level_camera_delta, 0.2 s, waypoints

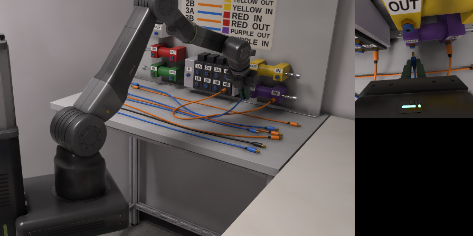R 280 498 1570, 27 87 42, 84 0 -54, 12. Base. Camera 565, 1 36 93, 100 -4 0

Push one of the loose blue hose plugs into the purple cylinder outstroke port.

R502500505502500499488
